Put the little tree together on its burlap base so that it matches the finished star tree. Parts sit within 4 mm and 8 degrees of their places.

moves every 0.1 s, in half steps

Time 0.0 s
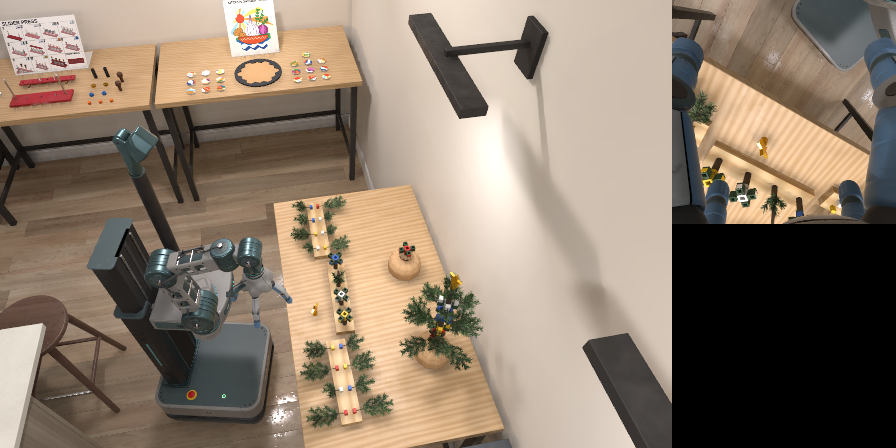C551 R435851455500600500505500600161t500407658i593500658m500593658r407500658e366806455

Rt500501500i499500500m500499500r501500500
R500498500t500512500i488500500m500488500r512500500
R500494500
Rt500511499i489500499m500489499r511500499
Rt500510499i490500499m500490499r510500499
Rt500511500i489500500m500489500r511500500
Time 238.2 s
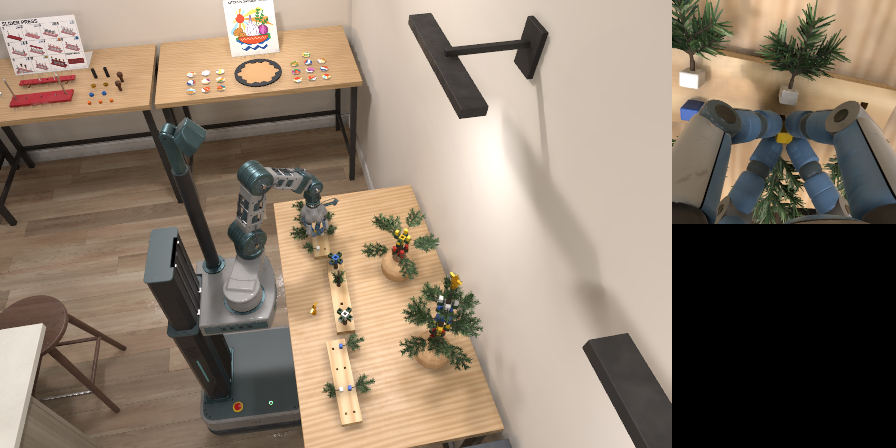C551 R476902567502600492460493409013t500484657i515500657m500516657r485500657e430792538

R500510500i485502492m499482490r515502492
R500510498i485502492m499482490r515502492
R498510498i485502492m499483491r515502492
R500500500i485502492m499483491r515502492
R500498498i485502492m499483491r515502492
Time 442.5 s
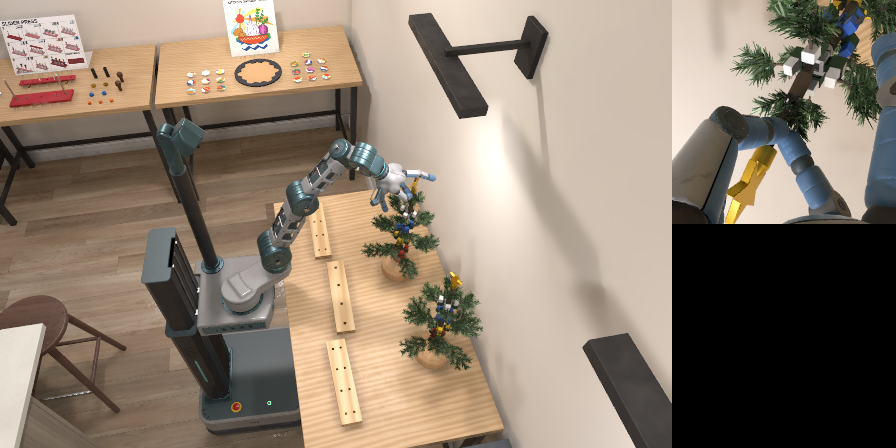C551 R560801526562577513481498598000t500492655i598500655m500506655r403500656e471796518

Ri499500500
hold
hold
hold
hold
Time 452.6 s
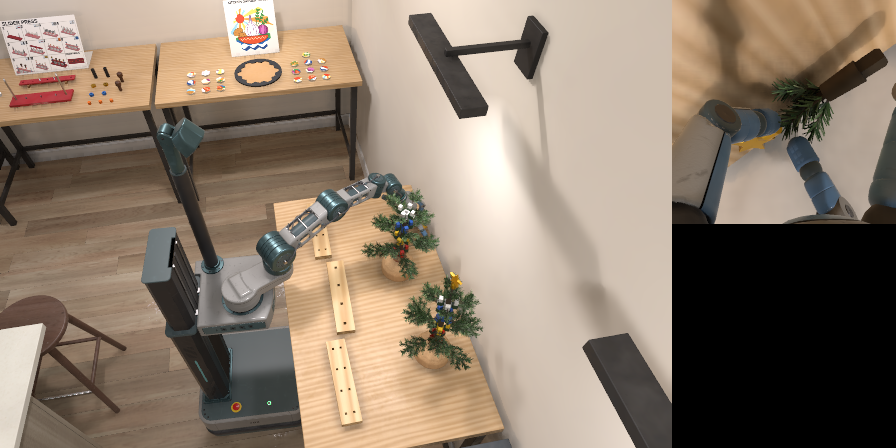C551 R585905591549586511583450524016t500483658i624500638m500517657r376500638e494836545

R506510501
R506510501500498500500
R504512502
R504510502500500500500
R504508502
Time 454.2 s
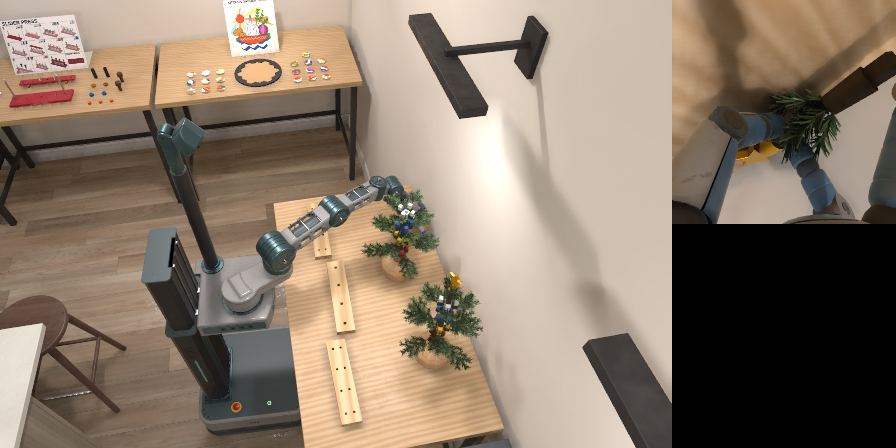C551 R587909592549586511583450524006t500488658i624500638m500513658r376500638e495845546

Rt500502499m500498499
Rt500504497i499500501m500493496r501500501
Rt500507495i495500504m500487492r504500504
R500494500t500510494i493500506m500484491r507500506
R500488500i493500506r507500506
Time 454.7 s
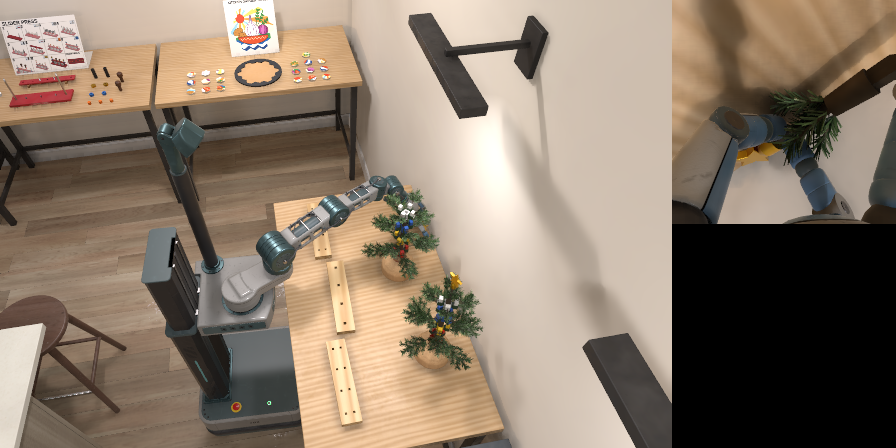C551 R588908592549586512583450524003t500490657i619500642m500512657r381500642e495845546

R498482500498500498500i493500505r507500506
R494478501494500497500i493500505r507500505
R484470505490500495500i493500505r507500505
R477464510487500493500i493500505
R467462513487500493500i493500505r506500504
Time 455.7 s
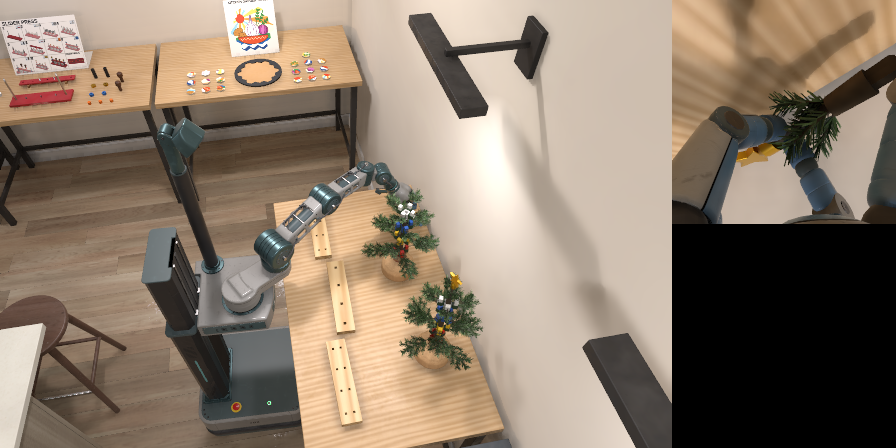C551 R580898595555584501579448531003t500490657i615500646m500512657r395500653e487836553

hold
R498498500r499500499
R486496505
R471494512498500496500
R452490520498502494500r502500501
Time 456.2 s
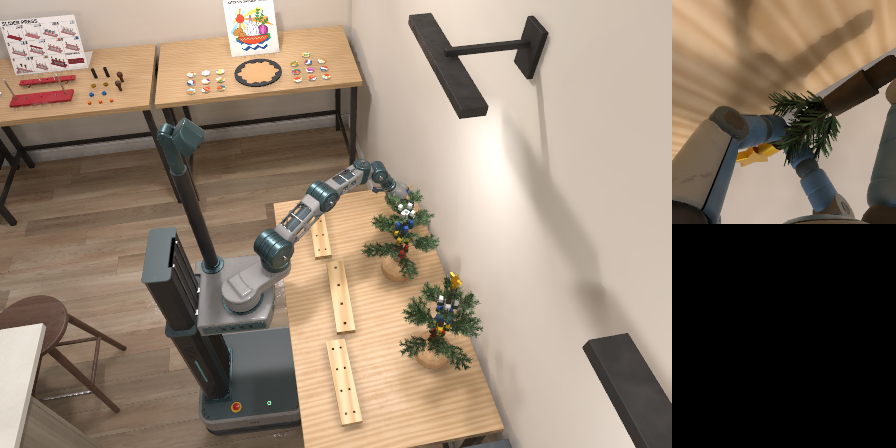C551 R576897596556583500579447531003t500490657i615500646m500512657r394500652e485833554

R438486527496502494500r504500502
R432482530496502494500
R430482530496504496500
R430484526496510498500r503500502
R428484528494512499500
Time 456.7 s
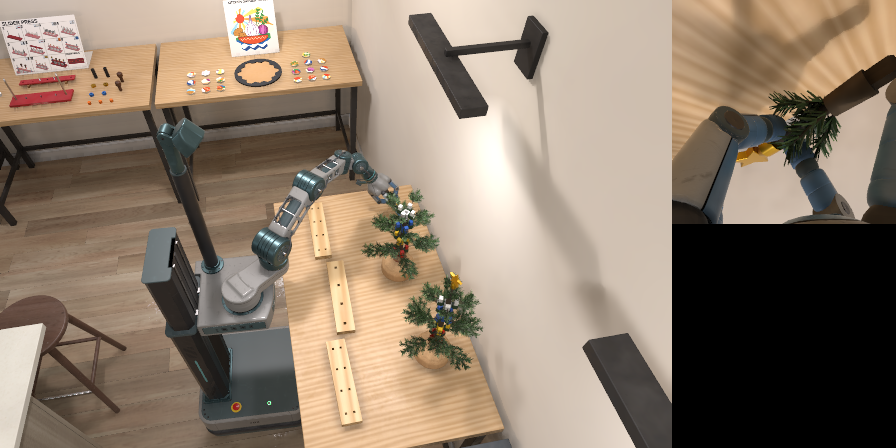C551 R558892604559580495578445529003t500490657i615500646m500512657r399500654e473824560

R426484524494514499500t500508496m500487493r503500501
R425484516496518498500m500486492r500500499
R426488504498522500500t500509495m500485492r500500499
R429492496498524500500r502500501
R435494487498528500500
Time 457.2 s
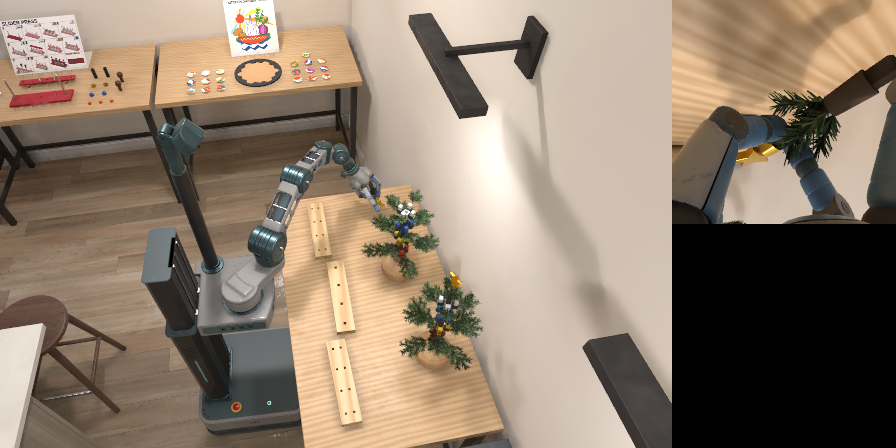C551 R540889606558580484581444518003t500490657i615500646m500512657r400500655e461823568

R440496483498528500500
R454500482500524500500
R468502483500516500500
R483502487500510502500
Rt500506497m500490494
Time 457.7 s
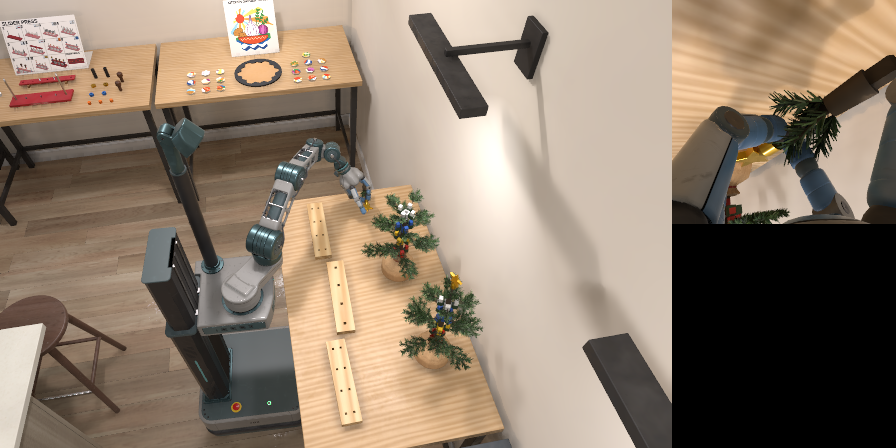C551 R529889602554580474583445503003t500490657i615500646m500512657r403500656e455823571

hold
hold
hold
hold
B497500500
B490500500
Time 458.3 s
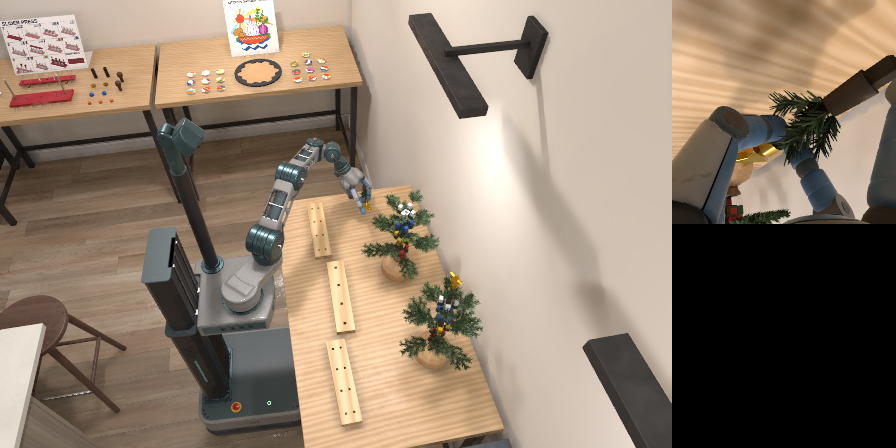C551 R529889602554580474583445503003t500490657i614500646m500512657r403500656e455823571

B479500500
B468500500
B458500501
B449500501
R498498500 B443500501
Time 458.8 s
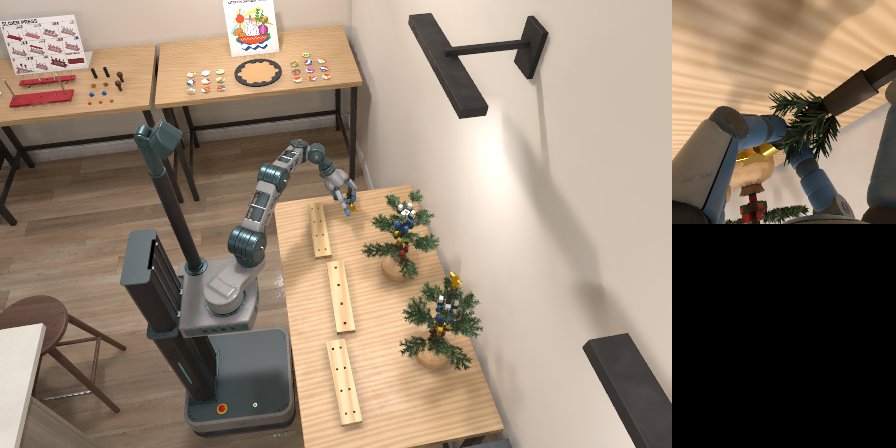C551 R510889600554580474584445503003t500490657i614500646m500512657r403500656e436823569

B438500500
B435500500
B435500500
B436500500
B439500500
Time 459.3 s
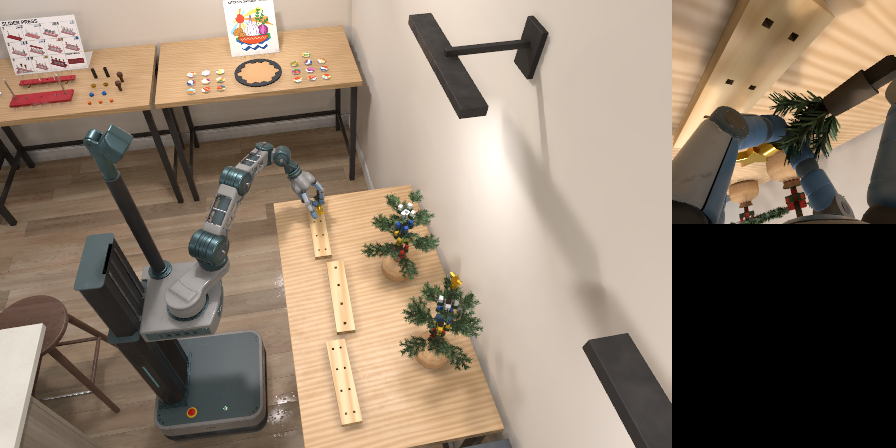C551 R475889596554580474583445503003t500490657i614500646m500512657r403500656e401823565

B445500500
B452500500
B461500500
B471500500
B482500500
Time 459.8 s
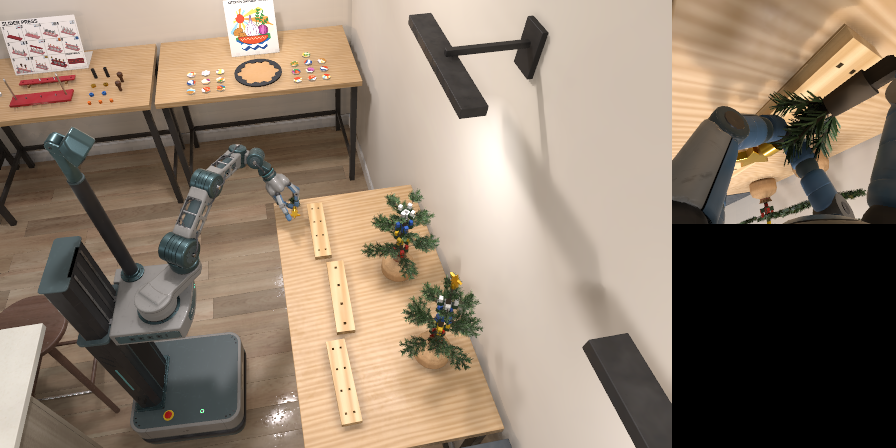C551 R450889594554580474583445503003t500490657i614500646m500512657r403500656e377823563

B492500500
hold
hold
hold
hold
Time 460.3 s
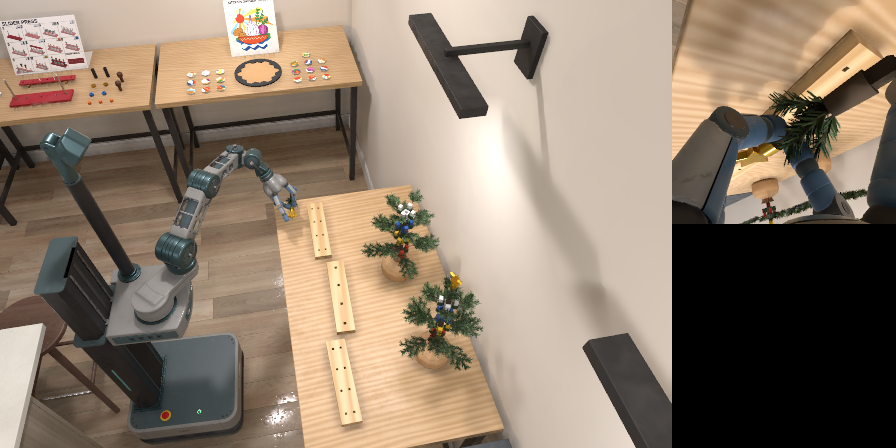C551 R449889593554580474583445503003t500490657i614500646m500512657r403500656e375823562

R507500483500506500500
R515500465500512500500
R527502444498520500500
R534504429498524500500
R536506421498528500500
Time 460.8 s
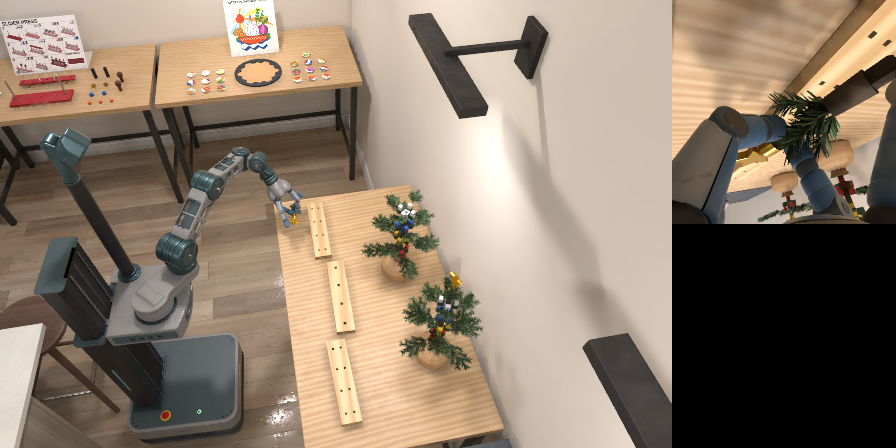C551 R454890583550580466583445492003t500490657i614500646m500512657r403500656e379823560

R533504413500530500500
R529506413500530498500
R523506414500530498500
R517504412500530500500
R513502411502530500500
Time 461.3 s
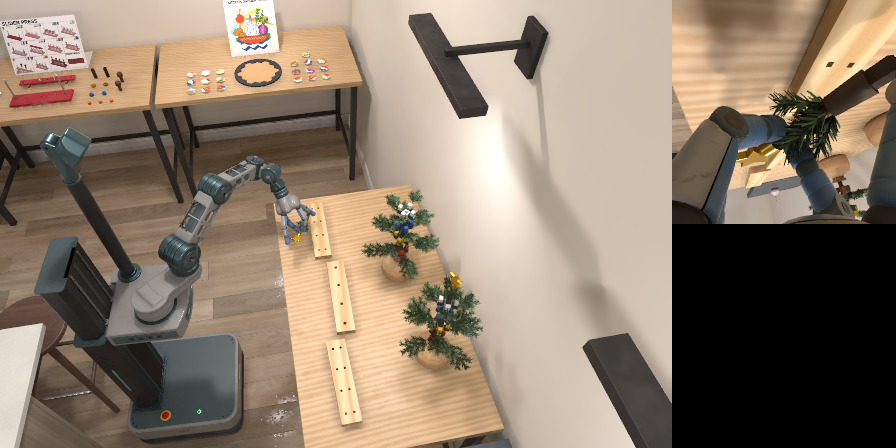C551 R461891559540579454577444470003t500490657i614500646m500512657r403500656e388820552

R511500413502532500500
R509498415500532500500m500488494
R507502415500532500500m500489494
R509504413500532500500
R509504413500532500500
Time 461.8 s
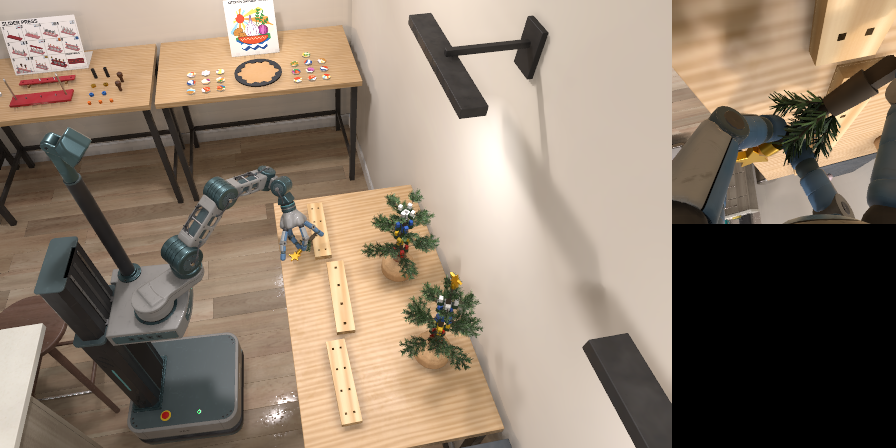C551 R463891536525580445565444448003t500490657i614500646m500512657r403500656e395817543

R509506415500534500500
R505506415500534500500
R503506413500534500500
R499504412500532500500
R498504408502532498500
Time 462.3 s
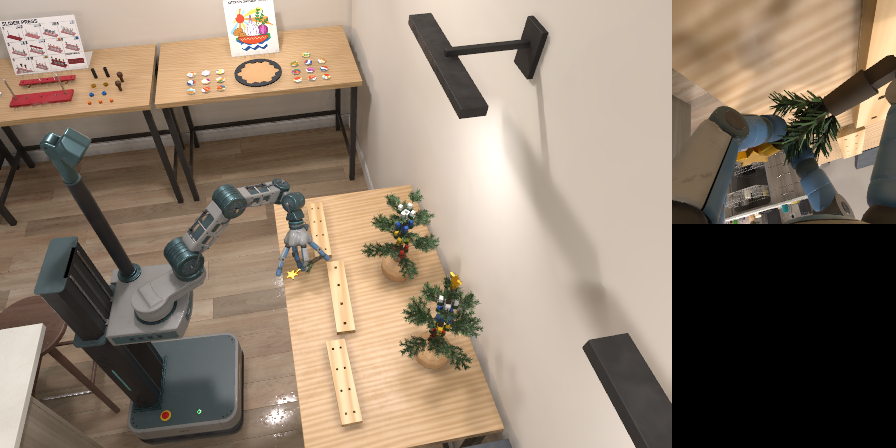C551 R464893513508580440546444431003t500490657i614500646m500512657r403500656e404817533

R494504404502532500500
R492506402502530502500
R494508406502530500500
R497510412502532496500
R497514422501530492500
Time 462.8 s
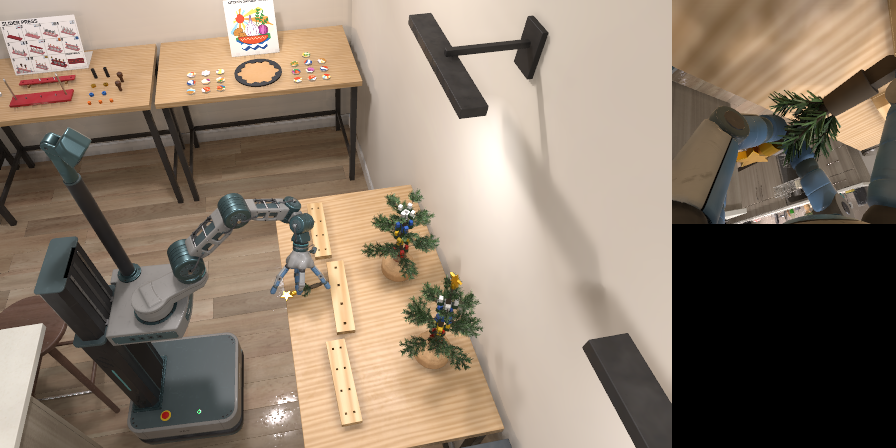C551 R462895488491581442523445420003t500490657i614500646m500512657r403500656e411814519

R497520436501528488500m500488494
R496522454501522486500t500507496m500487493
R498520472503514486500t500508496m500485492
R499514488
hold
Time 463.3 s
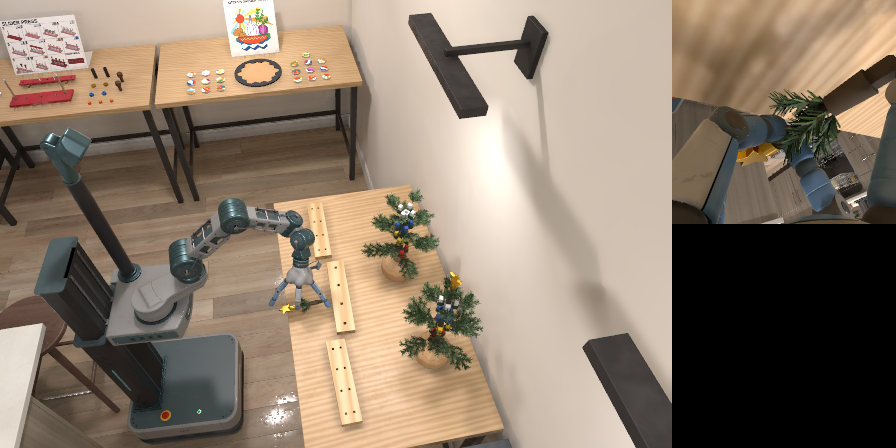C551 R461900477490583445504445417003t500490657i614500646m500511657r403500656e411812513

R500500500500500500500t500507496m500488493
Rt500506497m500490495
hold
R504502500502500498500i493500505
R510506499
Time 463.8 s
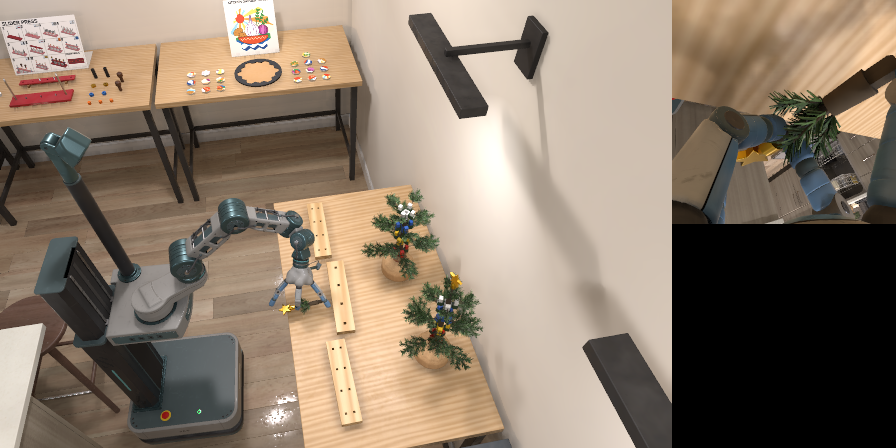C551 R461900477490583445504445416003t500490657i614500646m500512657r403500656e411812513

R510508499504500498500
R510508499504500496500
R508508499
R506510503502500496500
R506510503502500496500
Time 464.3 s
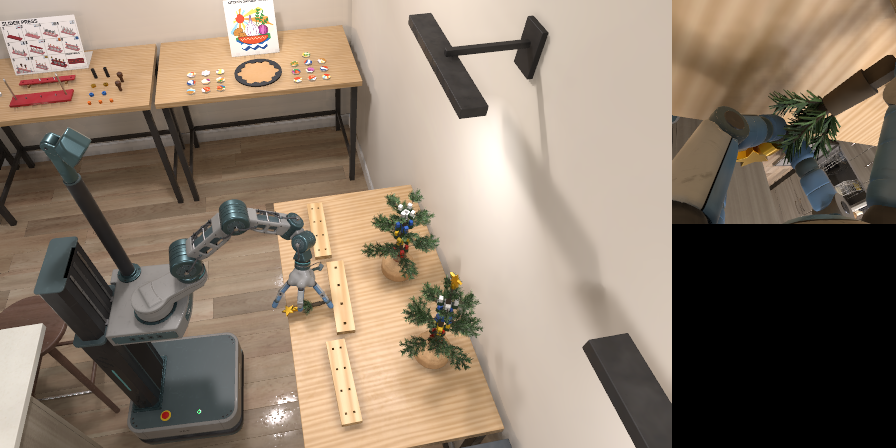C551 R464903477493585447501447415003t500490657i615500646m500512657r403500656e411813512

R504508502501500494500
R504510502499500494500
R504510502499500494500
R504510500501500494500
R502510498501500494500
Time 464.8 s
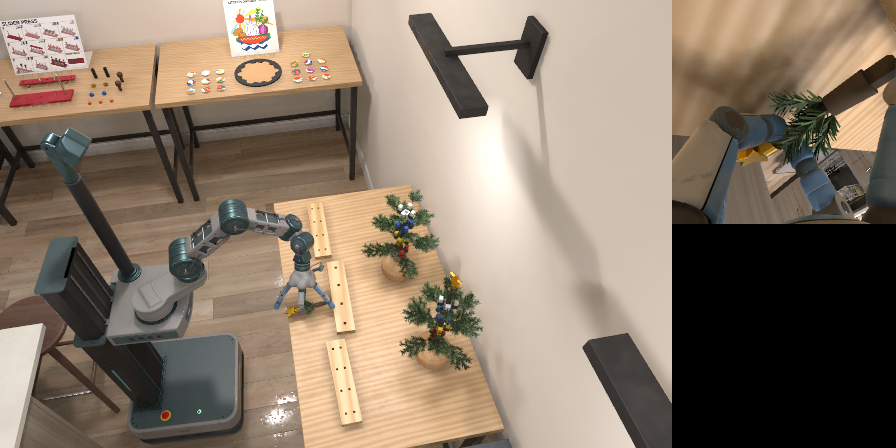C551 R465906478497585448498447415003t500490657i615500646m500512657r403500656e411812512

R500510498501500494500
R500510502502500496500
R500510502
R500510500
R500508500
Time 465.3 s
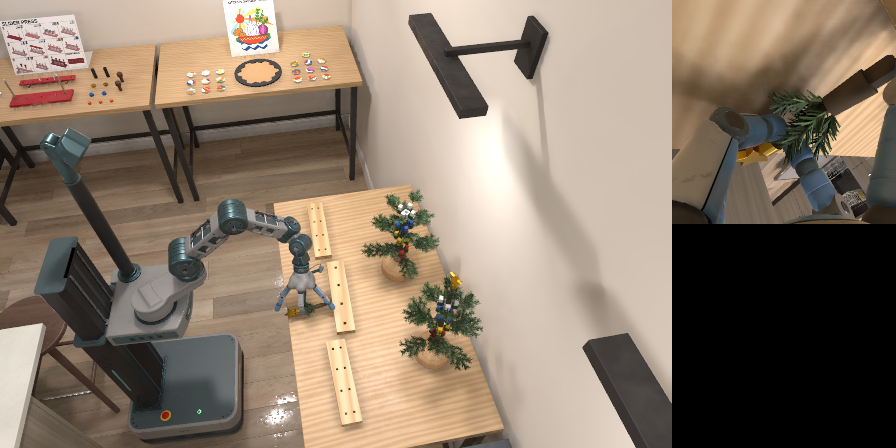C551 R465908478499586448497448414003t500490657i615500646m500512657r403500656e410812512

R500506500
R500504500
hold
R500502500
Rt500507496m500487493
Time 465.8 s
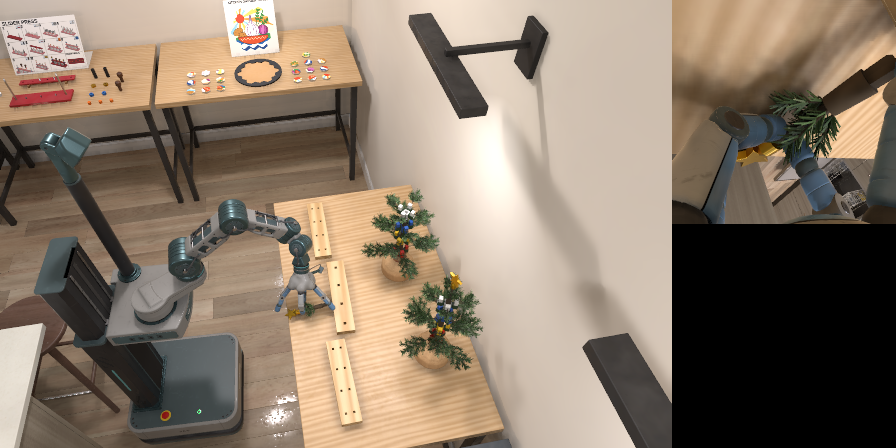C551 R465909478500586448497448414003t500490657i615500646m500512657r403500656e411813512

Rt500508496m500486492
Rt500507496i495500503m500487493
Rt500503499i498500502m500495498
R500500500t500499500i500500501m500501500
Rt500497500m500503500
Rt500496500i499500501m500503500
hold
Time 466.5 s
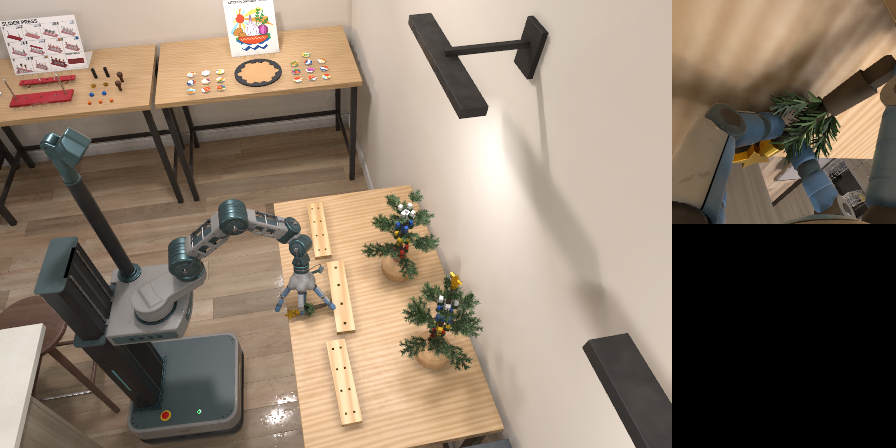C551 R465909478500586448497448414010t500487657i616500645m500515657r403500656e411813512

hold
hold
Ri498500501
R498500498500494498500m500501499
R496500498500488498500i499500501
R494492501499488494500i498500501
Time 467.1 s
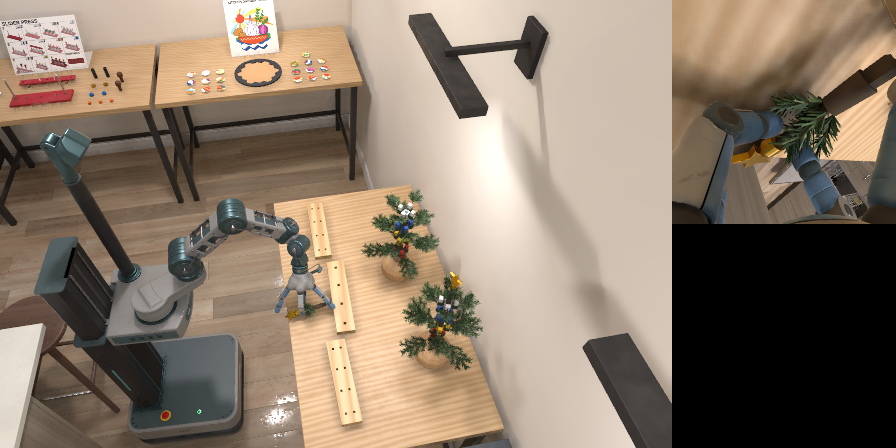C551 R465909478503586448500448414012t500486657i615500646m500516657r403500656e409811512

R494486504501492490500i499500501
R491480509505492488500i501500500m500499501r498500499
R487476511511488487500t500499500i505500496r486500492
R484474505517484485500i507500494r483500490
R482474500525482482500i507500494r483500489
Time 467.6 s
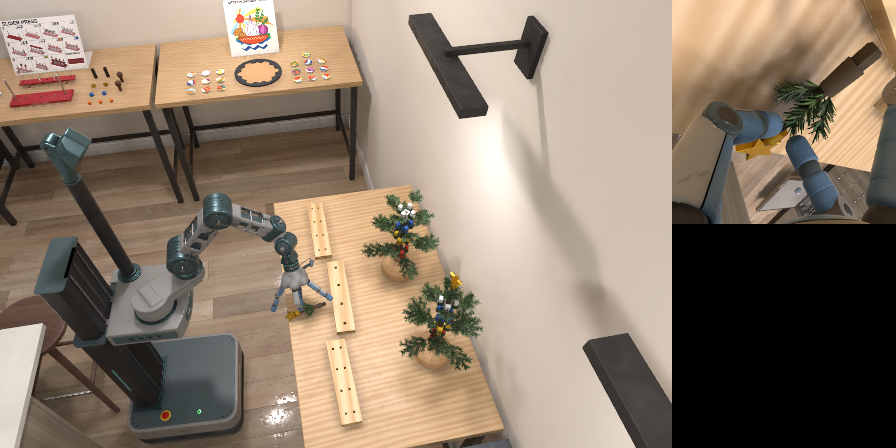C551 R463904480518588455503454411012t500485657i618500643m500516658r393500651e398802510

R479480494530480477500i505500495r486500490
R479486488534480473500i503500497r489500491
R481492484536480471500i502500498
R485498483538482471500r496500496
R488506481538484469500m500501500e475492446
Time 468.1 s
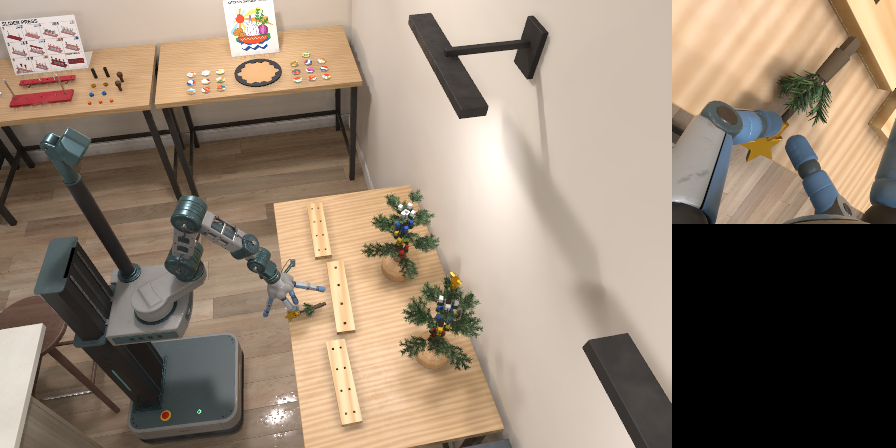C551 R458901478545588487512480403012t500485657i624500638m500515658r377500639e380791496

R490510481536486469500e499504442
R491510487531490467500e513510435
R493510487525494466500e520520428
R495510490517496466500e522528426
R498512494510498471500e519532436
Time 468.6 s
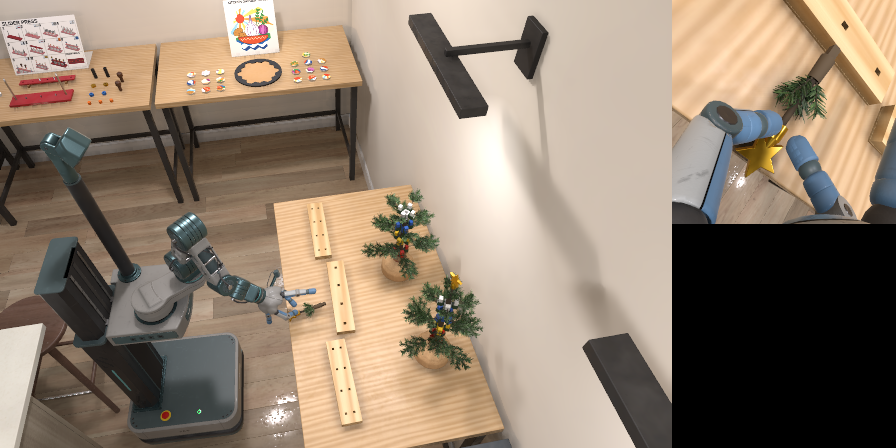C551 R457903475567573511517499401013t500485657i624500638m500516658r376500638e382795480

R500510496505500484500e514524455
R498504498501500494500e506510479
hold
hold
R504508496502492496500t500497500m500503500e506516479
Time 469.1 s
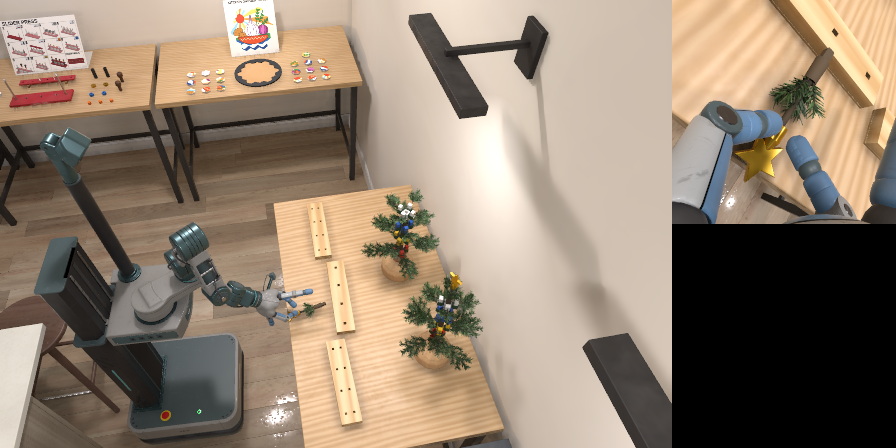C551 R457904475575565513517500402013t500485657i624500638m500516658r376500638e384798475

R509512491501486492500e511528463
R512514495501490494500m500502500
R514514501
R517514507
R515514507
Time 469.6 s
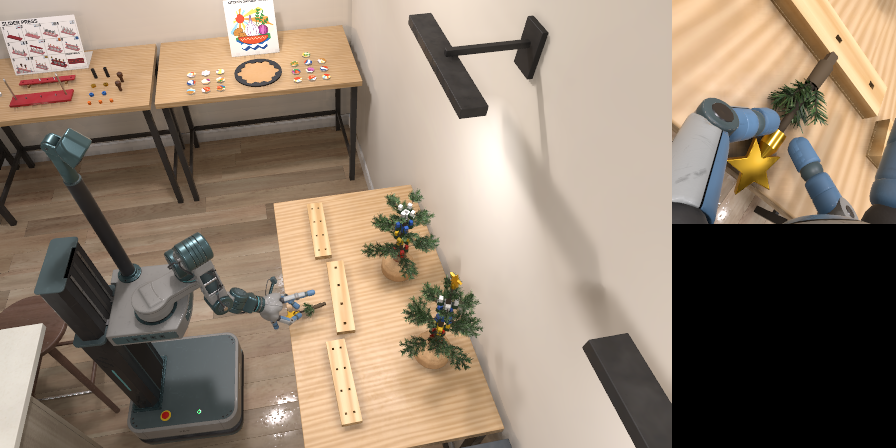C551 R460907475576563519524500403018t500482657i624500638m500519658r376500638e388803469

R514512505
R512512505
R510508503
R508506501
hold
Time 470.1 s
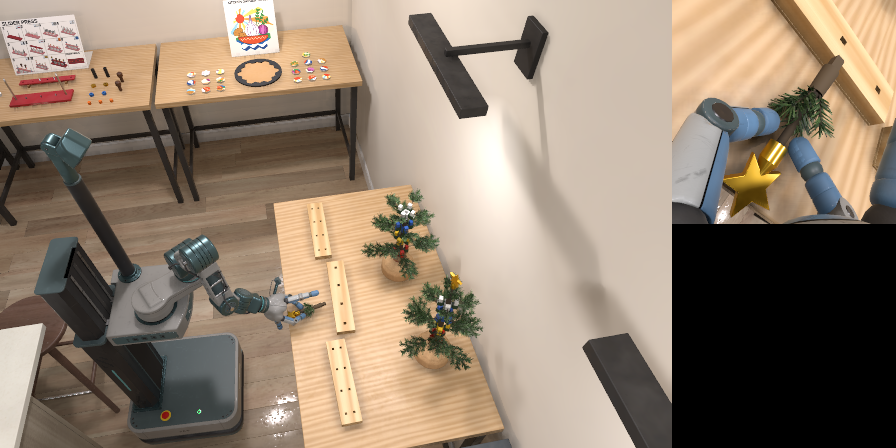C551 R463910476576562518524500403018t500482657i624500638m500519658r376500638e391805468

hold
R500500500
Re487508511
hold
hold
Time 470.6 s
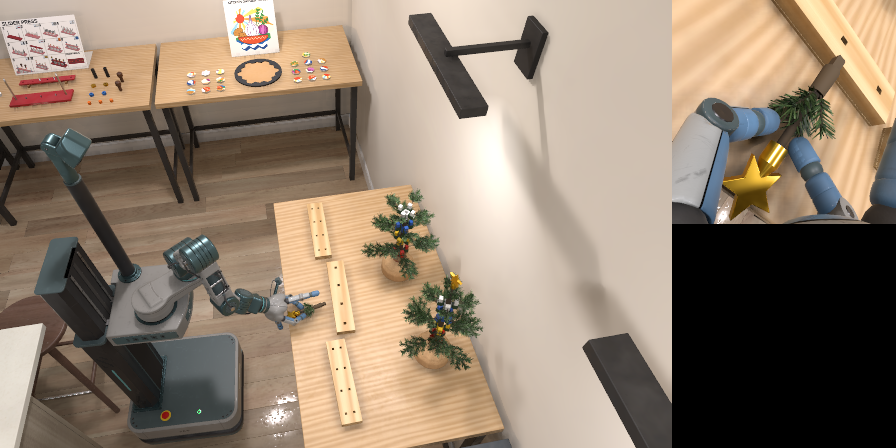C551 R464910476576562519524500403018t500482657i624500638m500519658r376500638e391806469

R500498498
R498496498e493498509
R498496500
hold
hold
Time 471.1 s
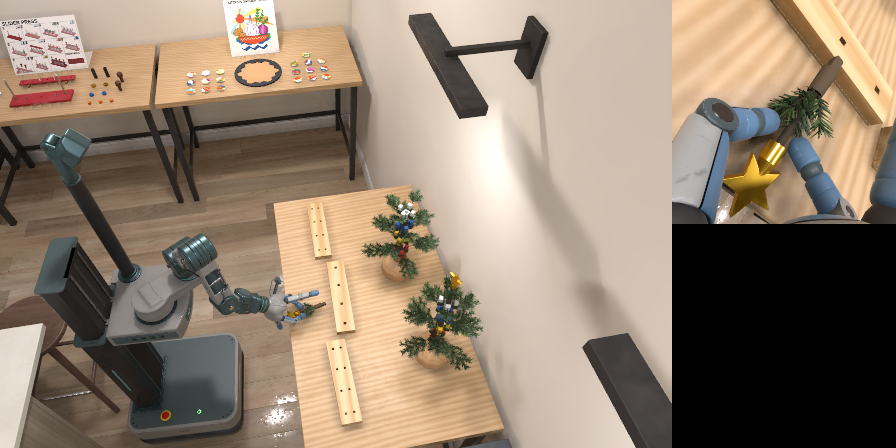C551 R463910476576562518524500403018t500482657i624500638m500519658r376500638e389806470

Rt500505500m500495500
R500498500
Rt500505500m500495500
Rt500505500m500494500
Rt500505500m500495500
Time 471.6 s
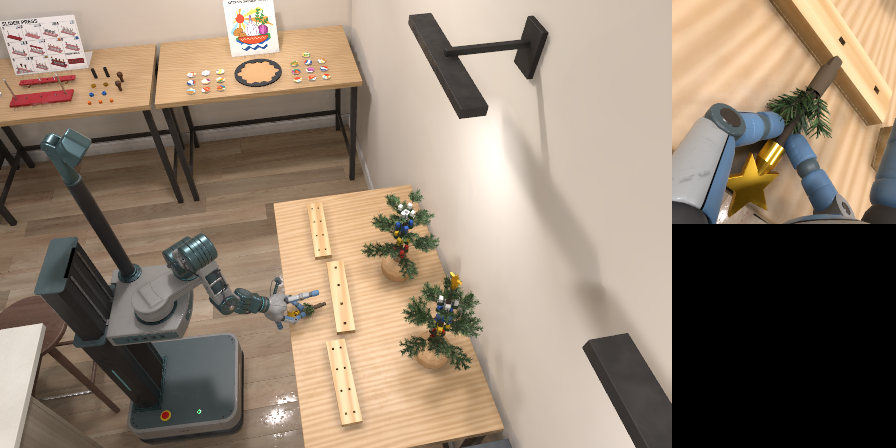C551 R463910476576562518524500403007t500487658i624500638m500513658r376500638e389806470

Rt500505500m500494500
Rt500503498m500495497
Rt500506496i495500504m500489493r502500502
Rt500509493i493500506m500484489r506500505
Rr507500506
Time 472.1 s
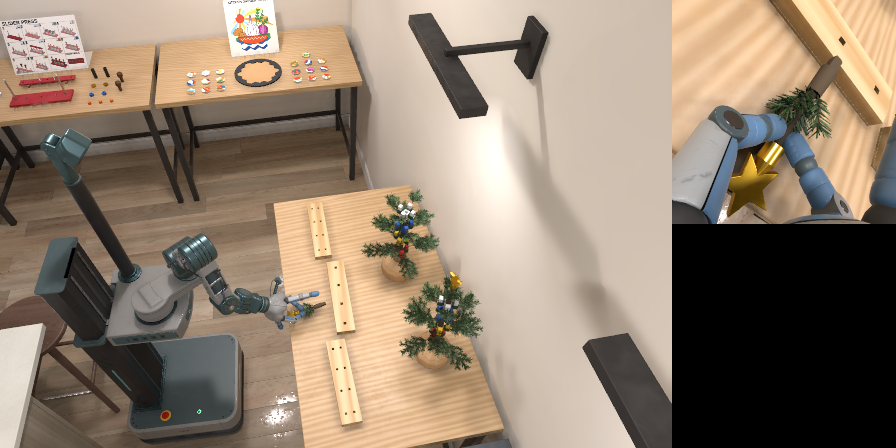C551 R463910476576563518524500403003t500489657i619500642m500511657r380500641e389806470

Rt500510494i493500505m500484491r507500506
Rt500510495i493500505m500485492r507500505
Ri493500505r507500505
Ri493500505r507500505
Ri493500505r507500505
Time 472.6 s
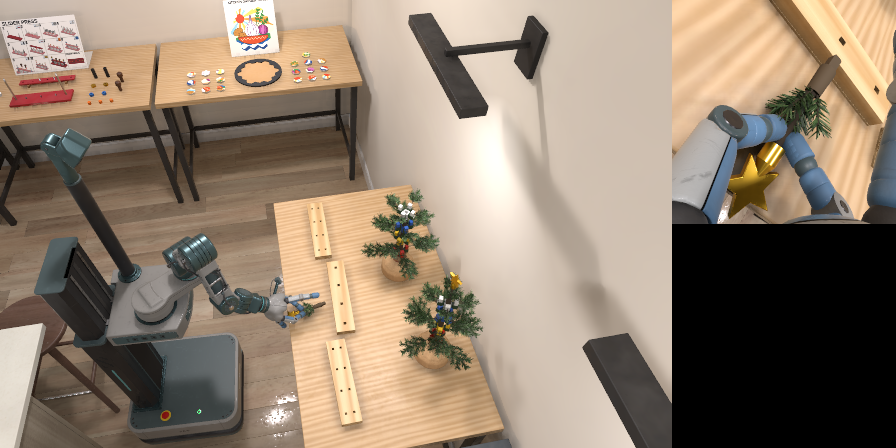C551 R463910476576562518524500403003t500490657i610500649m500511657r390500649e389806470

Ri493500504r507500505
R500498500i493500504r505500503
R500496498i493500504m500484491r501500500
R498492498i493500504r498500499
R498492498r501500500
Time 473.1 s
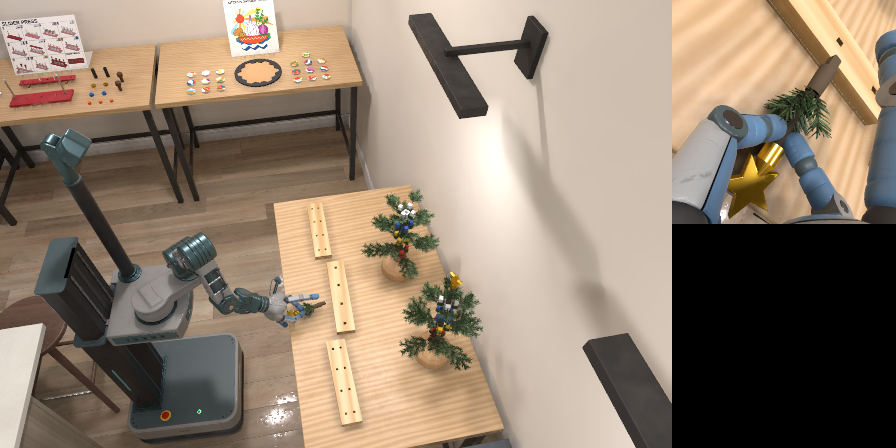C551 R463908475576562518524500403003t500490657i600500655m500511657r393500652e389805471

R498492498r503500502
R498492498r501500501
R498494498r502500501
Rr500500499
Rr498500499
